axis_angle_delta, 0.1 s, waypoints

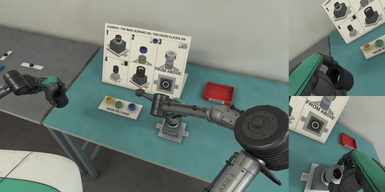R 530 -284 902, -1 0 -100, 77 -64 -1, 26, tips 15 19 124, 15 76 125, 6 44 67, -10 40 59, -21 40 54. L 595 179 972, 0 0 -100, -99 17 0, 49, tips 15 -13 124, 24 -78 125, 6 -76 125, -10 -43 56, -22 -42 51. Camera 30 -218 1636, 64 5 -77, 1 -100 -6

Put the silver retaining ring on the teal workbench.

right position: 0.0 0.0 0.1; rotation: 0.03 -0.01 1.00 10.5; gripper: 1.2; thumb: 0.2 2.2 -0.5; index: 0.2 -2.1 -0.4; middle: 0.0 0.0 -0.2; ring: 0.0 0.1 -0.1; little: 0.0 0.0 -0.1
left position: 0.0 0.0 0.1; rotation: 0.42 0.00 -0.91 0.9; gripper: 3.5; thumb: 0.4 -4.2 -1.3; index: -0.4 2.2 -0.5; middle: 0.0 1.9 -0.6; ring: 0.0 0.1 0.0; little: 0.1 0.1 0.1
